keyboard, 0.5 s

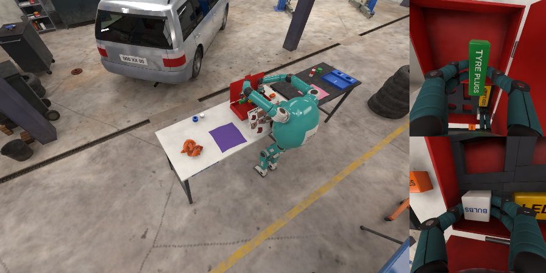R 674 1448 1753, 23 97 9, -86 25 -44, 42, tips 0 -30 145, 12 29 146, -12 29 146. L 426 1357 1570, 1 100 0, -49 1 87, 27, tips 0 22 145, 12 -22 146, -12 -22 146. Base. Camera 1495, -1 79 61, 100 1 0

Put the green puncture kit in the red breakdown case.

R> z6 thumb 0 -19 3 index 0 17 3 middle 0 17 3 L> x15
